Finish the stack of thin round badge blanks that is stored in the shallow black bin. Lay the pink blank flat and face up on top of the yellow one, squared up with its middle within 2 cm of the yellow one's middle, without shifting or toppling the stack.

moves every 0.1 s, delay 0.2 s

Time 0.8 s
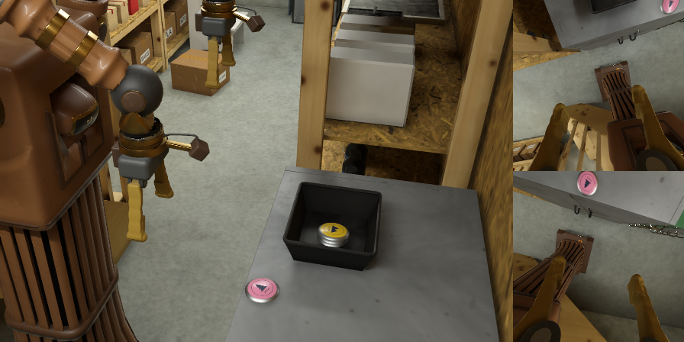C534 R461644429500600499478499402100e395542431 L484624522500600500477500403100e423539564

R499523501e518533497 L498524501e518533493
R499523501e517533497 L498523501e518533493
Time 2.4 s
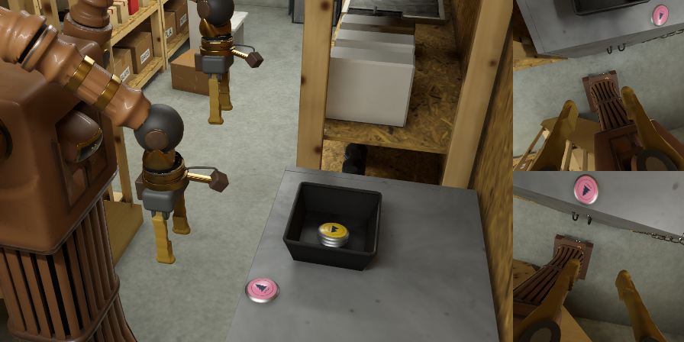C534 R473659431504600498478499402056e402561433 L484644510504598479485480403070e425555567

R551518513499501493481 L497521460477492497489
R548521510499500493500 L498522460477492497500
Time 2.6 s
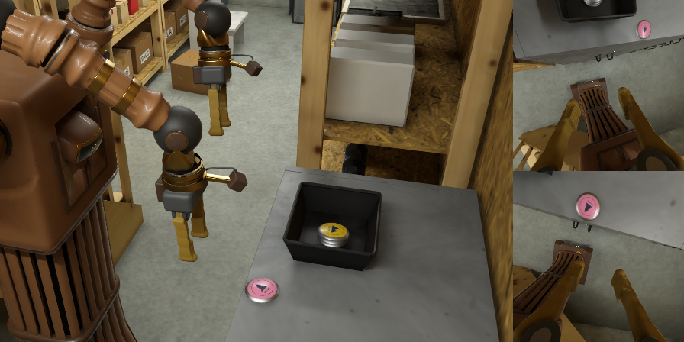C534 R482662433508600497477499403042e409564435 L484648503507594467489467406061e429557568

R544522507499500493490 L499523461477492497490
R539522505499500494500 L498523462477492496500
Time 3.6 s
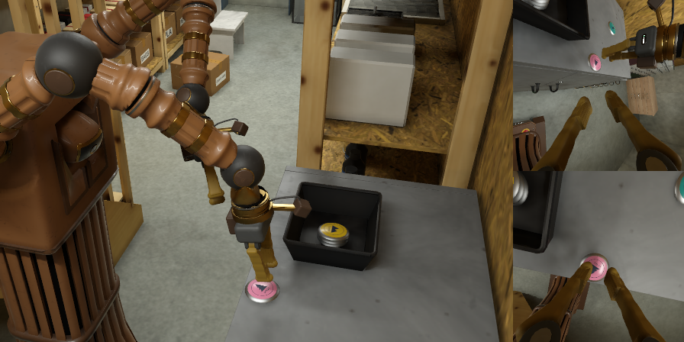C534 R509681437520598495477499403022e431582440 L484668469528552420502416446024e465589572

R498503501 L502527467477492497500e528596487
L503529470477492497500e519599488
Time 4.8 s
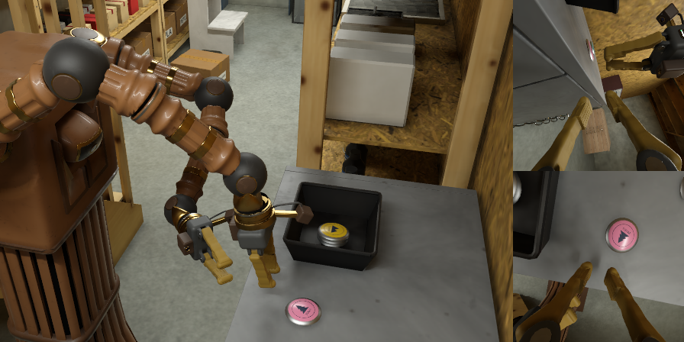C534 R509683437520598494477499403022e432583441 L488691448548500413500400500024e473651560

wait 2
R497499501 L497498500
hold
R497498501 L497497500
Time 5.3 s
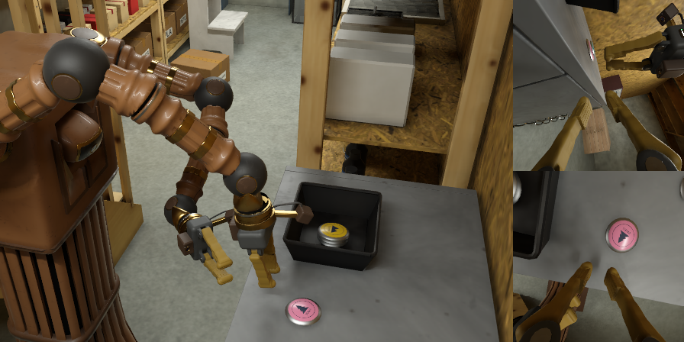C534 R509683437520598494477499403022e432583441 L488691448548500413500400500024e473651560

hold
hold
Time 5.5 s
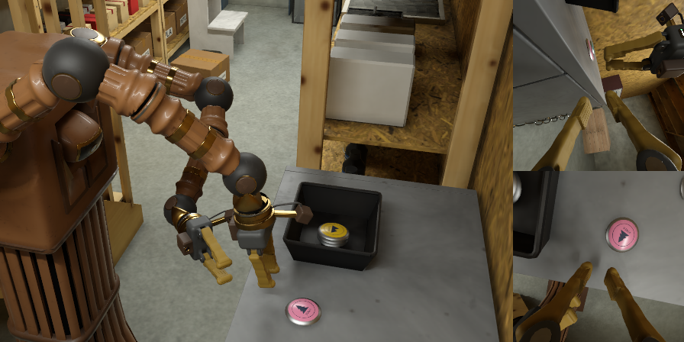C534 R509683437520598494477499403022e432583441 L488691448548500412500400500024e473651560

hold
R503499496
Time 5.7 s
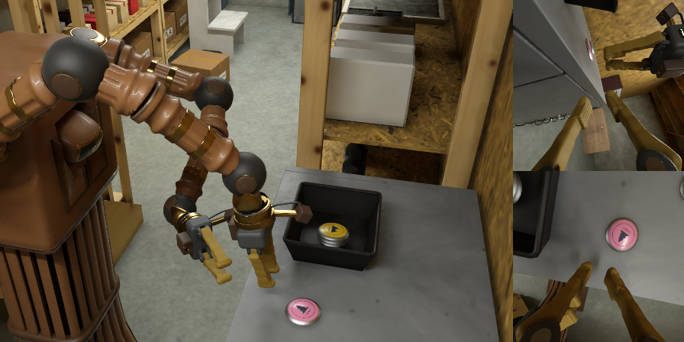C534 R509683437520598494477499403022e432583441 L488690448548500412500400500024e473651560

R510499491
R520500484
R527501480
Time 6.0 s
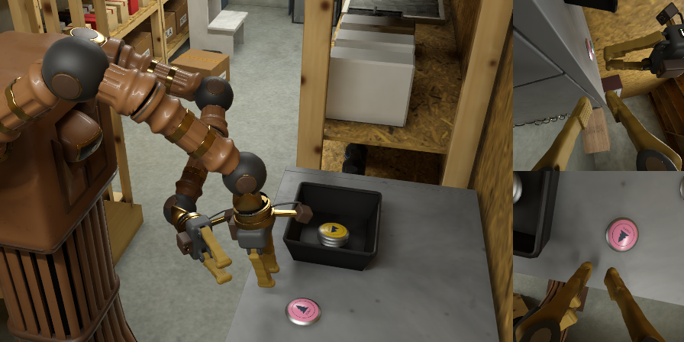C534 R510683436520598494477499403022e433584440 L488690448548500412500400500024e473650560

R531502477
R530502478
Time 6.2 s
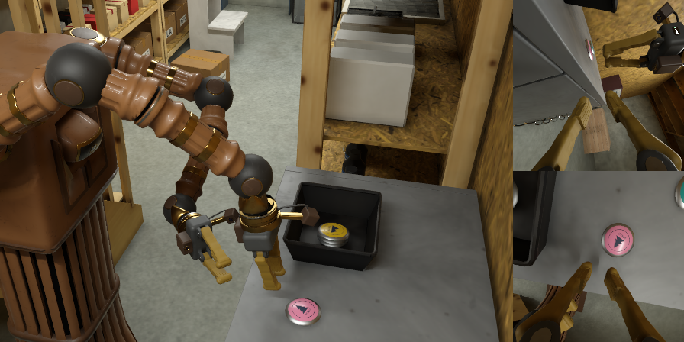C534 R514683433520598494477499403022e435588438 L488690448548500413500400500024e473650560

R523501482
R515500487
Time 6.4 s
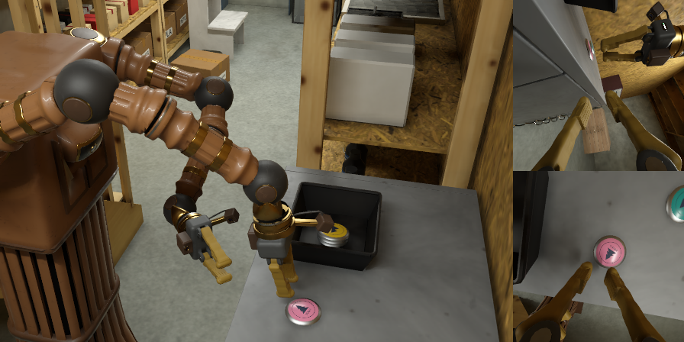C534 R520684429519598494477499403022e439595436 L488690448548500413500400500024e473650560

R506499493
hold
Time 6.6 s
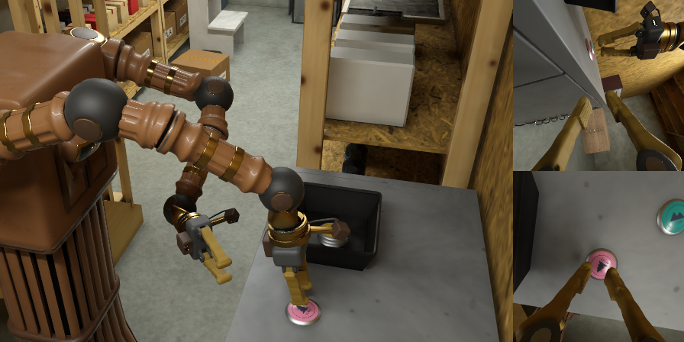C534 R525684426519598494477499403022e441600435 L488690448548500413500400500024e473650560

hold
hold
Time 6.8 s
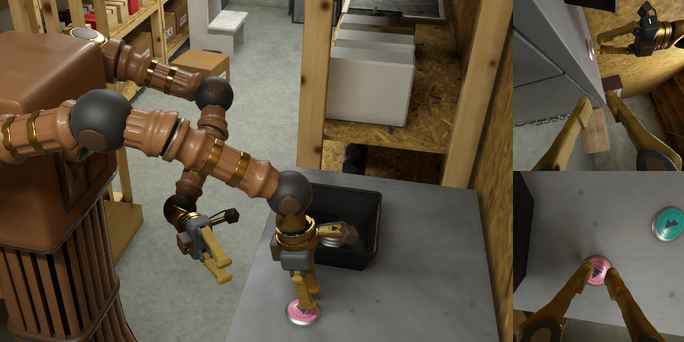C534 R527684425519598494477499403022e441601435 L488690448548500413500400500024e473650560

hold
R496499501
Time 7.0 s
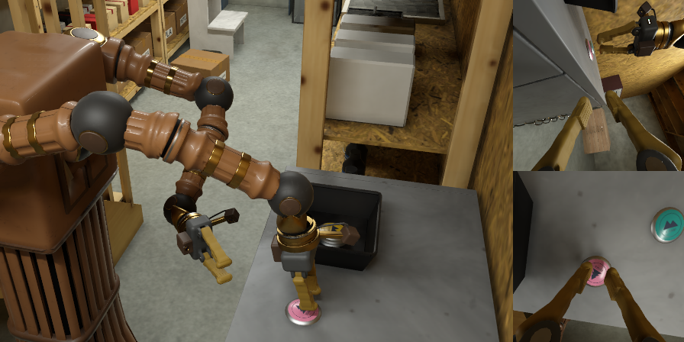C534 R527684425520598494477499403022e441601435 L488690448548500413500400500024e473650560

hold
R497499501
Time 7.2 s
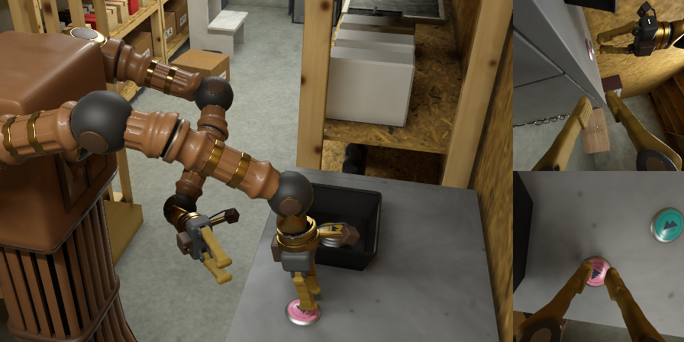C534 R527684424520598494477499403022e441601435 L488690448548500413500400500024e473650560

hold
hold
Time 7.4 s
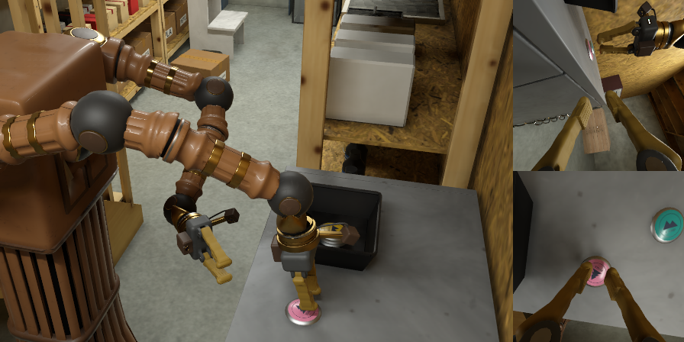C534 R527684425520598494477499403022e441601435 L488690448548500413500400500024e473650560

hold
hold
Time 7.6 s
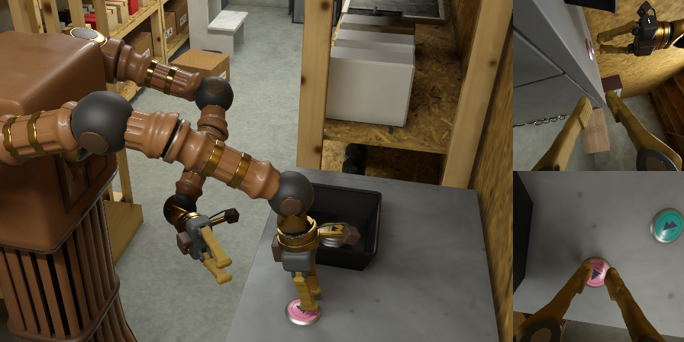C534 R527684424520598494477499403022e441601435 L488690448548500413500400500024e473650560

R496500501
R496502501
R496504501
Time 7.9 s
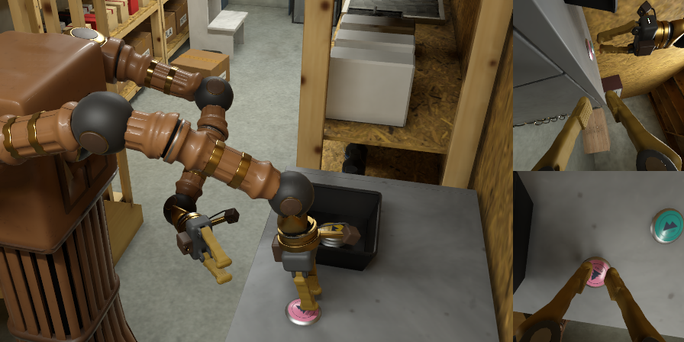C534 R527684424520598494477499403022e441601435 L488690448548500412500400500024e473650560

R496505501
R496505501
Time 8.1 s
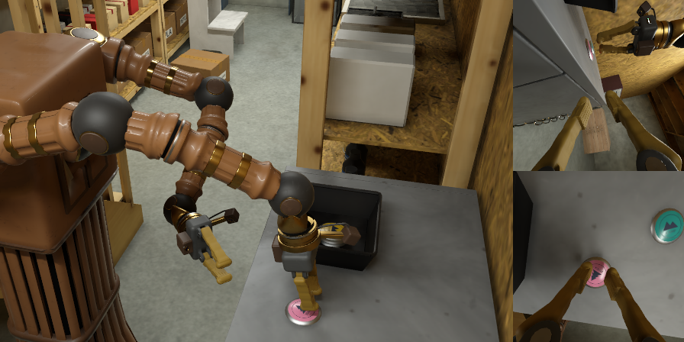C534 R527685425520598494477499403022e441602435 L488690448548500412500400500024e473650560

R496505501
R497505501
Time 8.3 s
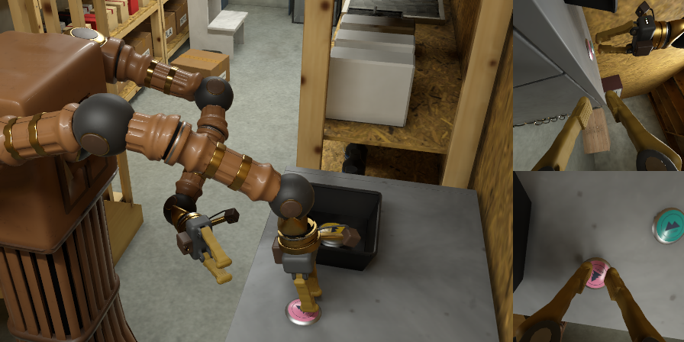C534 R527686425520598494477499403022e442603435 L488690448548500413500400500024e473650560

R497505501
R497505501
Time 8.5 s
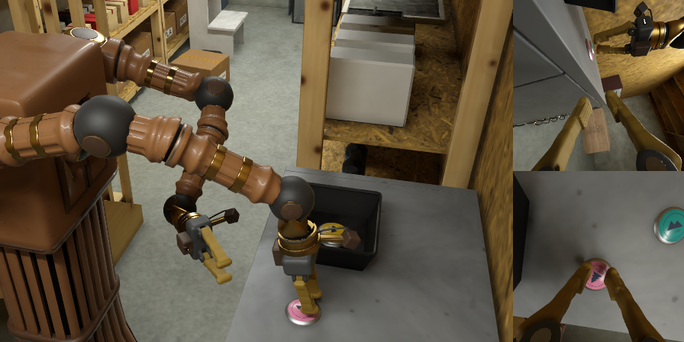C534 R527687425520598494477499403022e442603435 L488690448548500413500400500024e473650560

R496505501
R495506500
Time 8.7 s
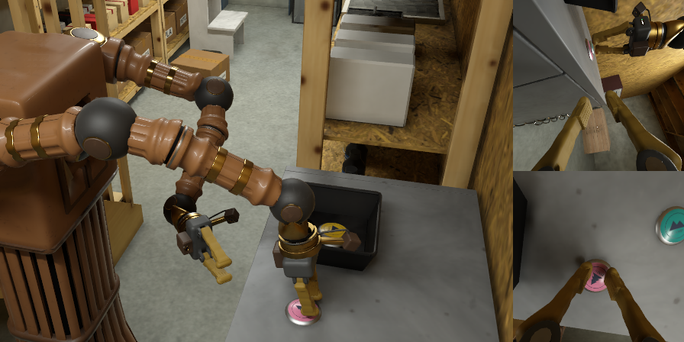C534 R528688425520598494477499403022e442604435 L488690448548500413500400500024e473650560

R495506500
R495505500
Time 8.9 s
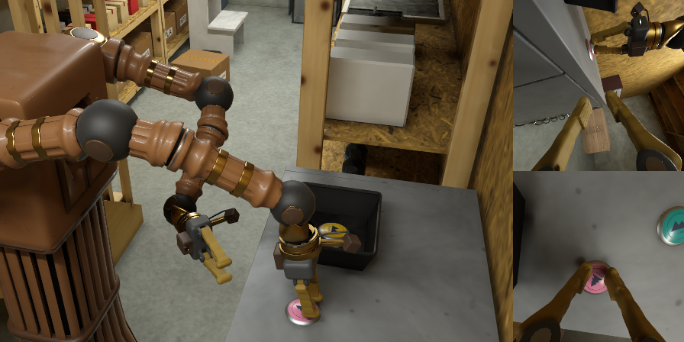C534 R528689424520598494477499403022e443605435 L488690448548500413500400500024e473650560

R495504500
R494499501 L499499501
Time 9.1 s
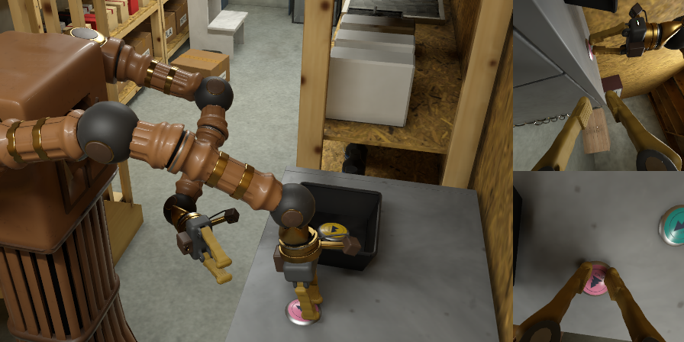C534 R528690424520598494477499403022e443606435 L488690448548500413500400500024e473650560

hold
hold
